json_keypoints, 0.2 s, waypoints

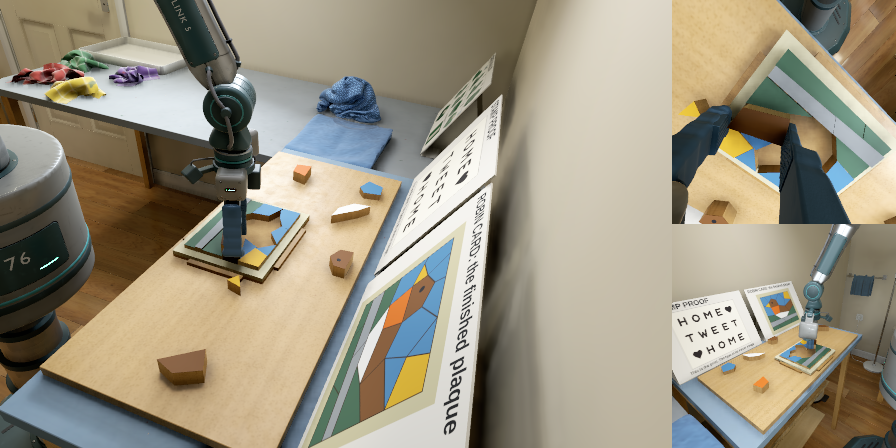R 407 270 57, 0 0 -100, -62 78 0, 63. Camera 887 -199 554, -41 71 -58, 83 55 9
{"arm": {"points": [406.2, 269.8, 176.8, 432.4, 237.1, 57.0, 380.8, 302.0, 56.7]}}

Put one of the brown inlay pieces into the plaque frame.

{"arm": {"points": [411.5, 269.9, 170.8, 436.1, 238.8, 50.7, 386.1, 301.2, 51.0]}}
